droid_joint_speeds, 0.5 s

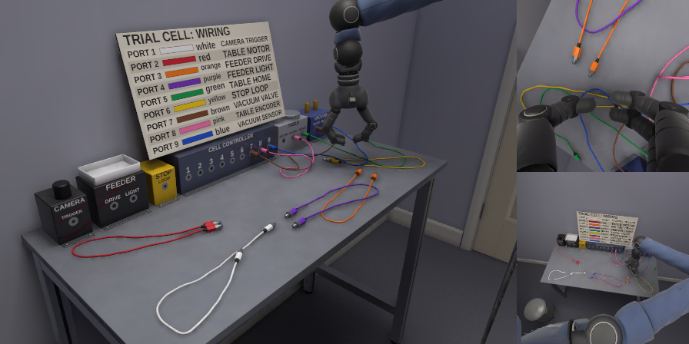R joints 91 84 -111 113 -77 -7 105, 489 -622 82, -10 -3 -99, 97 24 -11, 21, tips 0 -22 159, 15 21 160, -15 21 160. Torso joints 789. Camera 329 552 505, 33 -85 -41, -93 -36 0

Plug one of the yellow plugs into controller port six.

[-0.12, 0.59, 0.07, 0.21, 0.15, -0.10, 0.52, 0.86, 0.000, 0.000, 0.000, 0.000, 0.000, 0.000, 0.000, 0.000, 0.000, 0.000]
